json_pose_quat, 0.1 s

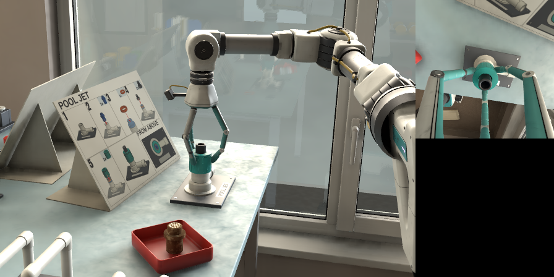R 505 -460 101, 0 0 -100, -44 -90 0, 49, tips 0 -30 198, 28 16 199, -27 16 199. Base. Camera 334 989 638, 10 -94 -31, -99 -11 2
{"arm": {"position": [0.505, -0.460, 0.101], "rotation": [0.000, -0.974, 0.226, 0.000], "gripper": 0.049, "thumb": [0.000, -0.030, 0.198], "index": [0.028, 0.016, 0.199], "middle": [-0.027, 0.016, 0.199]}, "base": [0.000, 0.000, 0.000]}

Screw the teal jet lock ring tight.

{"arm": {"position": [0.505, -0.460, 0.102], "rotation": [0.001, -0.941, 0.339, 0.001], "gripper": 0.034, "thumb": [0.000, 0.006, 0.186], "index": [-0.022, -0.011, 0.176], "middle": [0.020, -0.010, 0.176]}}
